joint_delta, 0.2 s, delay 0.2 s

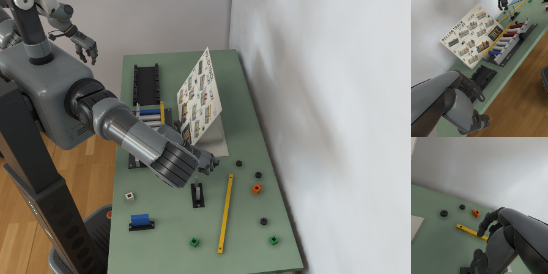R joints -8 95 -53 143 1 -80 150, 338 -371 883, 19 0 -98, 41 -91 8, 12, tips 17 26 108, 26 66 109, 6 43 75, -13 41 67. L joints 47 113 -74 114 146 -41 -79, 408 417 953, 1 -1 -100, -50 86 -1, 14, tips 17 -25 124, 25 -67 125, 6 -44 75, -13 -41 66. Torso joints 714. Base. Camera -292 -928 1932, 52 46 -72, 67 -74 1

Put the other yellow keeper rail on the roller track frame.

R467626499411582658533499t500500500i500500500m500500500r500500500 L500501500502499500501501t500500500i500500500m500500500r500500500 B500500500
